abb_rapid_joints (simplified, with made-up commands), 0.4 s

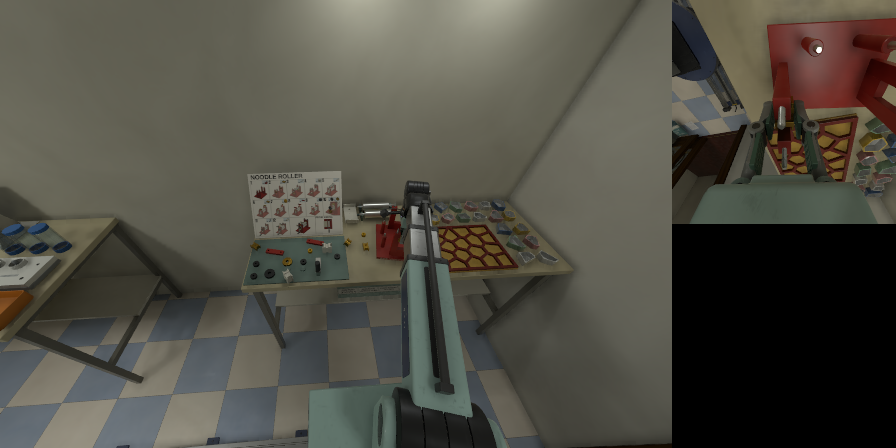R joints 14 96 85 64 -1 -96 86, 637 -146 119, -1 -1 -100, 98 -18 -1, 24. Torso joints 605. Base. Camera 37 165 791, 72 -5 -69, -6 -100 0
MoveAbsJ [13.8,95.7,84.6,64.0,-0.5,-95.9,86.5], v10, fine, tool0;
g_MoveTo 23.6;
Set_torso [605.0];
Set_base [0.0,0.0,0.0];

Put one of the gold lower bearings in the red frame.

MoveAbsJ [13.8,92.9,83.0,62.6,-0.5,-93.1,86.5], v80, fine, tool0;
g_MoveTo 13.3;
